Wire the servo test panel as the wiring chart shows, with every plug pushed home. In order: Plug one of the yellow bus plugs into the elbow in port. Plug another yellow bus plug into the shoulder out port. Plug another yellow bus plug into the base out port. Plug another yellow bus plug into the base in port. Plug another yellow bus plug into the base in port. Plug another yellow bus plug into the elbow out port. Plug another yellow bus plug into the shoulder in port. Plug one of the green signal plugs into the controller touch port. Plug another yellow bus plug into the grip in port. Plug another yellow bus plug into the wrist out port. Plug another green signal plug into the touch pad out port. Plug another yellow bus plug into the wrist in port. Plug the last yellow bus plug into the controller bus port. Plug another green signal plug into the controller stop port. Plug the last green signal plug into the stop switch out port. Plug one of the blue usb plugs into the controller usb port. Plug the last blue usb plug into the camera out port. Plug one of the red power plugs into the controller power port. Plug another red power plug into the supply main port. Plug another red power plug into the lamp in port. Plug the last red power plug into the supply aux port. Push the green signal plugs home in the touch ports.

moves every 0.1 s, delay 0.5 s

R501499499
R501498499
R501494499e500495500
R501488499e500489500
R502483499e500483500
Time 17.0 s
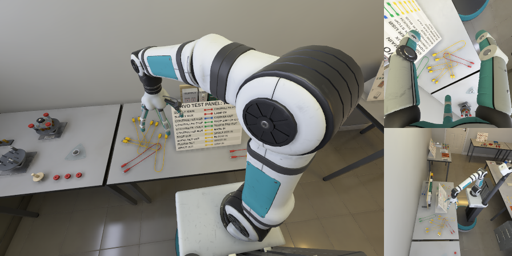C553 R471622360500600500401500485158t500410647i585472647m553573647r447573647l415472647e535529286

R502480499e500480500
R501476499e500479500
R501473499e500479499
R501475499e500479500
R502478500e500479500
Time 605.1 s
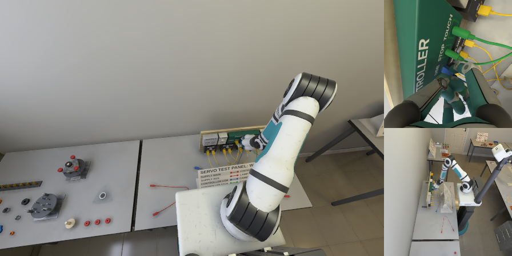C553 R593722389491586550448539424023t500532588i514499644m494492627r491514645l518504604e586569336

hold
hold
hold
hold
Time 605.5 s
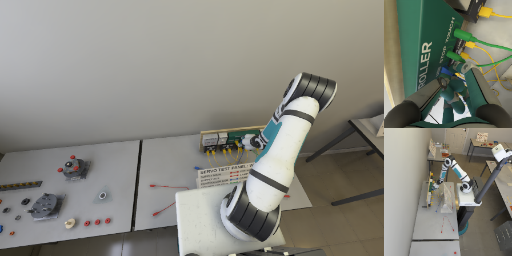C553 R593722390491586550448539424023t500532589i513498644m494492627r492514645l518504603e586569336

R500499507
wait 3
R500500502
R500500498
R500500496
R500499495
R500498496
R500498497
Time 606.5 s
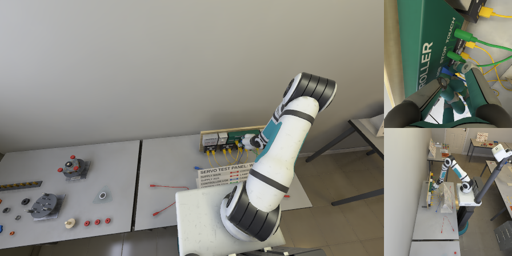C553 R593722390491586550448539424023t500532589i514498644m494492627r492514645l518504603e586569336

hold
hold
hold
Ri510497500r494508500
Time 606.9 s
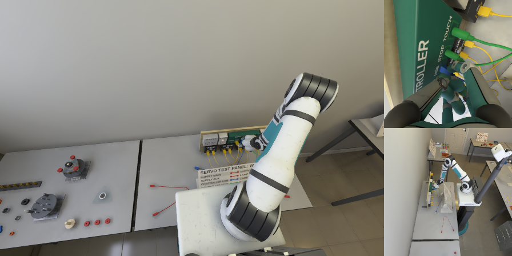C553 R593722387491586551448540424022t500532588i512494644m494492627r490510645l518504604e586569335

hold
Rr495509499
Ri510498500r497506500
Ri503500501r501502502
Ri500501501r504498502
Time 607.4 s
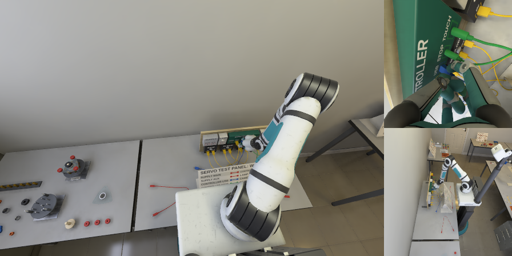C553 R593722387491586551448540424022t500532589i511494644m494492626r489510645l518504603e587569334

Ri497502502r508493500
Ri495503502r506492501
Ri498501501r501498500
Rm493491484r497502501
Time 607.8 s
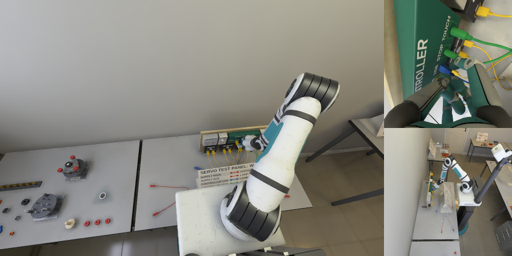C553 R593722387491585551448540424028t500532588i521491644m494492627r484517644l518504604e587569335

Rr494505499
Rr496504500
R500498498r500502500
R500490496i500501500r502500501
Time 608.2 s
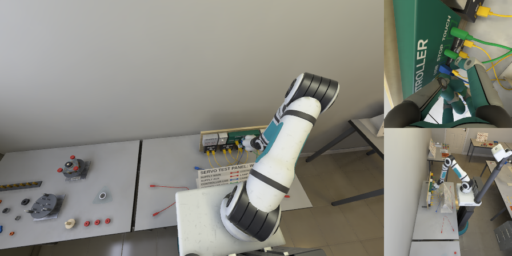C553 R593722387491586551448540424024t500532589i520492645m494492626r490514645l518504603e587569335

R498481494i500501501
R488476488501495499500
R476477482501490498500
R464490480500484498500
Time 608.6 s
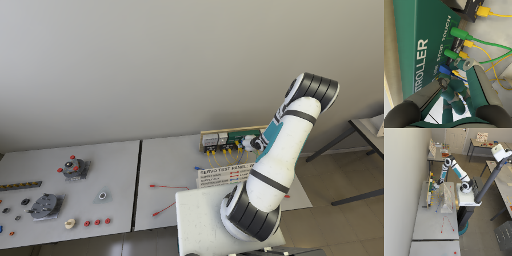C553 R593722387491586551448540424027t500532588i519493646m493492627r486516645l518504604e587569335

R455505480499478498500
R451515481499475498500
R452519482499475497500
R453521483499474497500
